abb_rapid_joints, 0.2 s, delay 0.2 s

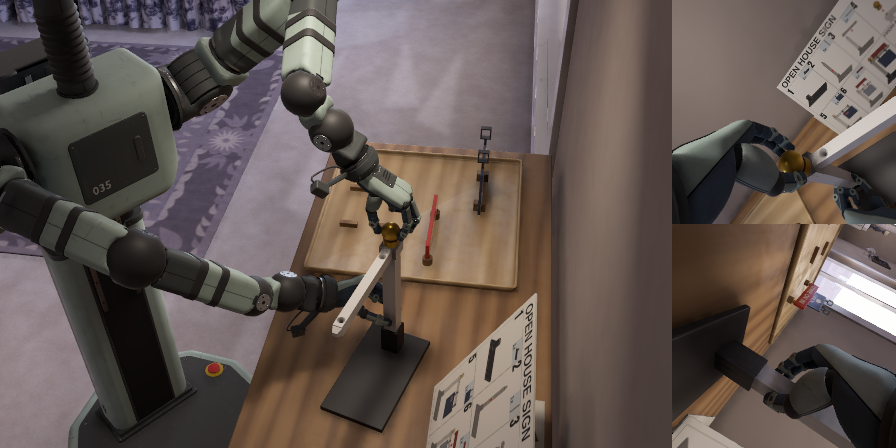R joints 81 -21 40 62 -19 24 -142, 503 278 835, 84 34 -42, -37 93 1, 19, tips 12 23 105, 20 54 106, 5 54 106, -9 36 47. L joints 143 34 41 114 68 3 11, 509 276 1043, -1 -1 -100, -84 -55 1, 27, tips 13 -19 105, 20 -58 106, 5 -59 105, -8 -33 55. Torso joints 738. Base. Camera 1237 -424 1918, -59 48 -65, 66 75 -5
T_ROB_R: MoveAbsJ [80.7,-20.7,40.1,62.2,-18.8,23.6,-141.6], vmax, fine, tool0;
T_ROB_R: g_MoveTo 18.9;
T_ROB_R: Set_thumb [12.4,22.9,104.5];
T_ROB_R: Set_index [20.2,54.3,105.8];
T_ROB_R: Set_middle [5.2,54.5,105.6];
T_ROB_R: Set_ring [-8.6,36.3,47.1];
T_ROB_L: MoveAbsJ [142.9,33.9,40.8,114.1,67.9,3.4,11.2], vmax, fine, tool0;
T_ROB_L: g_MoveTo 27.2;
T_ROB_L: Set_thumb [12.7,-18.6,104.9];
T_ROB_L: Set_index [20.5,-57.7,105.9];
T_ROB_L: Set_middle [4.8,-59.0,105.3];
T_ROB_L: Set_ring [-8.1,-33.4,55.2];
Set_torso [737.5];
Set_base [0.0,0.0,0.0];

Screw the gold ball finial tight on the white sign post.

T_ROB_R: MoveAbsJ [80.6,-20.7,40.0,62.0,-18.9,23.5,-141.6], vmax, fine, tool0;
T_ROB_R: g_MoveTo 3.9;
T_ROB_R: Set_thumb [13.3,37.8,100.3];
T_ROB_R: Set_index [18.5,44.1,102.6];
T_ROB_R: Set_middle [4.9,46.3,102.5];
T_ROB_R: Set_ring [-8.6,36.4,47.1];
T_ROB_L: MoveAbsJ [147.9,52.6,35.7,114.7,46.8,-1.1,-42.2], vmax, fine, tool0;
T_ROB_L: g_MoveTo 9.3;
T_ROB_L: Set_thumb [13.8,-36.8,99.7];
T_ROB_L: Set_index [19.1,-49.1,103.4];
T_ROB_L: Set_middle [4.8,-52.6,103.0];
T_ROB_L: Set_ring [-8.1,-33.9,52.7];
Set_torso [738.5];
Set_base [0.0,-0.1,0.0];
